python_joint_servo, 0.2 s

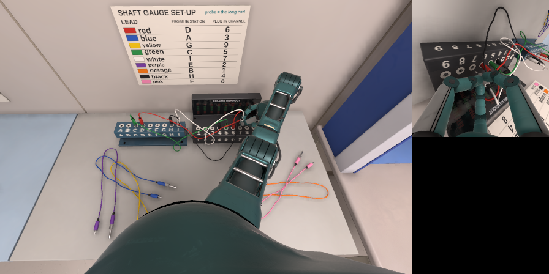R joints 39 52 53 1 -106 -97, 554 -266 966, 33 56 -76, 42 63 65, 3, tips 0 -3 147, 11 6 151, -12 7 152. Torso joints 702. Base. Camera 100 -14 1585, 55 -11 -83, -20 -98 0
arm.servo_j([0.688, 0.909, 0.923, 0.009, -1.857, -1.692])
arm.gripper.move(0.003)
arm.move_thumb(0.000, -0.003, 0.147)
arm.move_index(0.011, 0.006, 0.151)
arm.move_middle(-0.012, 0.007, 0.152)
torso.move(0.702)
base.move(0.000, 0.000, 0.000)

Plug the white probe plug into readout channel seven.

arm.servo_j([0.688, 0.904, 0.919, 0.009, -1.847, -1.689])
arm.gripper.move(0.000)
arm.move_thumb(0.000, 0.000, 0.145)
arm.move_index(-0.006, -0.003, 0.141)
arm.move_middle(0.005, -0.004, 0.141)
